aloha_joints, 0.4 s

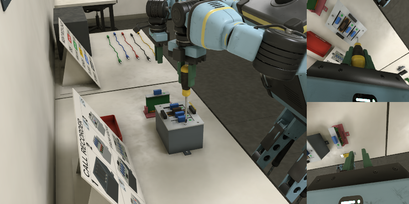R joints 121 58 -87 112 -84 96 -126, 464 -289 200, 0 0 -100, 1 -100 0, 24. L joints 131 25 -89 98 -75 96 103, 476 83 266, 0 1 -100, -48 88 1, 29. Torso joints 419. Base. Camera 794 965 702, -20 -85 -48, -97 25 -4
[2.288, 0.438, -1.555, 1.712, -1.311, 1.675, 1.793, 0.26, 2.116, 1.014, -1.527, 1.948, -1.466, 1.673, -2.208, 0.22, 0.419, 0.000, 0.000, 0.000]

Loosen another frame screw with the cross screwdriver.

[2.241, 0.439, -1.497, 1.716, -1.348, 1.711, 1.079, 0.00, 2.115, 1.014, -1.528, 1.948, -1.467, 1.671, -2.208, 0.22, 0.420, 0.000, 0.000, 0.000]
